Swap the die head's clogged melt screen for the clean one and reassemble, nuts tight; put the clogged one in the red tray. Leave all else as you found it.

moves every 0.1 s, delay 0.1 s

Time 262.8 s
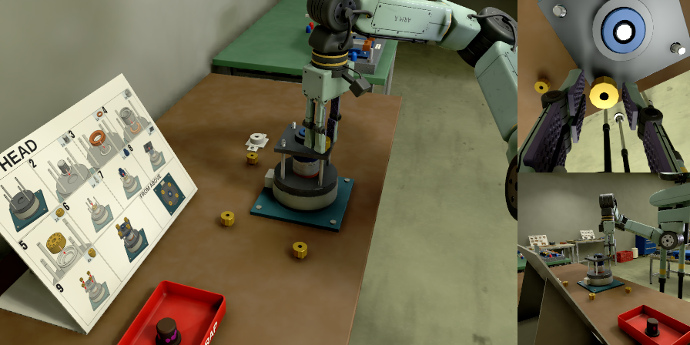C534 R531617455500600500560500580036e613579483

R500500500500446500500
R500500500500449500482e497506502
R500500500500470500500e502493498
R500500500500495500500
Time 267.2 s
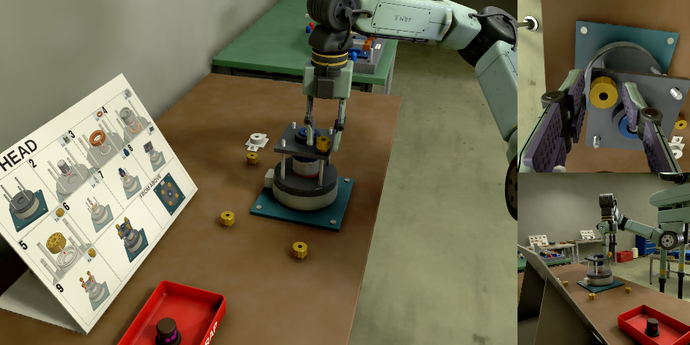C534 R531617454500600500401500512036e613579483

R500500500500447500500e500500500
R500500500500447500500e499502501
R500500500500446500500e499503501
R500500500500446500500e501498499
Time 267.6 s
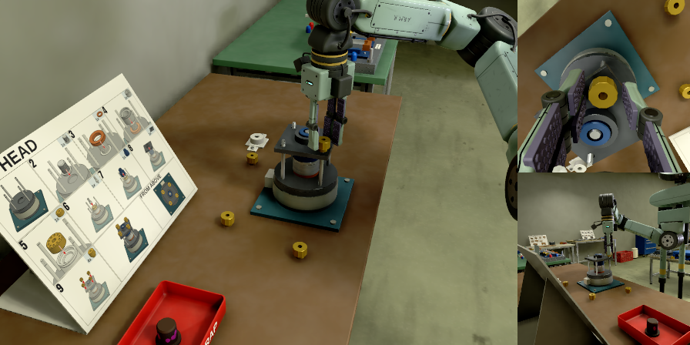C534 R531617455500600500430500429036e613580483

R500500500500446500500e501499500
R500500500500446500500e501499500
R500500500500445501500e502498499
R500500500500446501500e500501500
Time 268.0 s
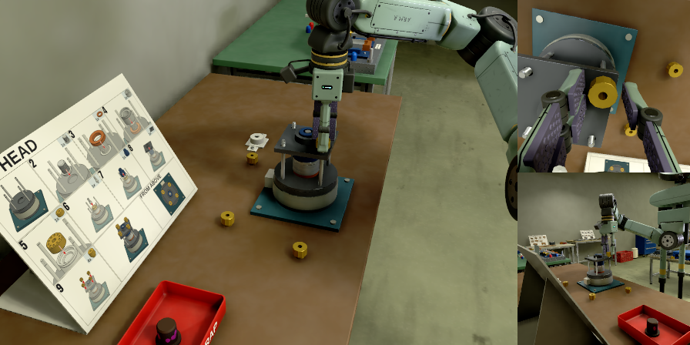C534 R531617454500600500494500400036e613579483

R500500500500446500500e499502501
R500500500500446500500e498503501
R500500500500447500500e501497499
R500500500500445500500e500499500
